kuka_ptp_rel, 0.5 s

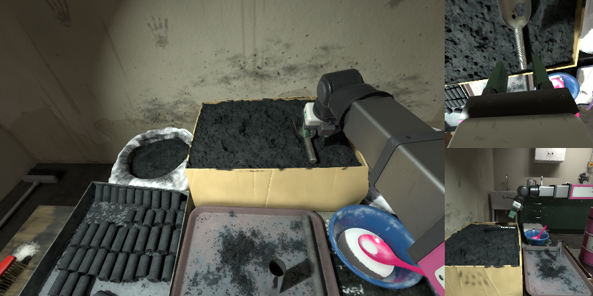R joints -10 89 83 86 -4 -66 10, 712 118 289, 40 0 -92, 1 -100 0, 47. Camera 198 296 698, 72 14 -68, 10 -99 -10

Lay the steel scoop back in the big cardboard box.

PTP_REL {A1 -0.05, A2 1.25, A3 -2.9, A4 -2.9, A5 0.02, A6 -1.25, A7 -0.05}
